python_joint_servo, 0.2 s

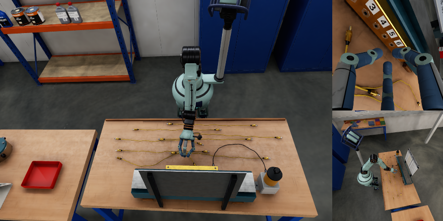R joints 3 25 126 9 -37 58, 579 -56 98, 84 -14 -53, 11 -91 41, 21, tips 0 -18 147, 16 9 147, -16 9 147. Torso joints 280. Base. Camera 1204 -18 1310, -62 -11 -78, -6 99 -10
arm.servo_j([0.054, 0.440, 2.203, 0.153, -0.648, 1.010])
arm.gripper.move(0.021)
arm.move_thumb(0.000, -0.018, 0.147)
arm.move_index(0.016, 0.009, 0.147)
arm.move_middle(-0.016, 0.009, 0.147)
torso.move(0.280)
base.move(0.000, 0.000, 0.000)

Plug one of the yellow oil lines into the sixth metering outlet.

arm.servo_j([0.066, 0.414, 2.207, 0.353, -0.629, 0.920])
arm.move_thumb(0.000, -0.019, 0.147)
arm.move_middle(-0.017, 0.010, 0.147)
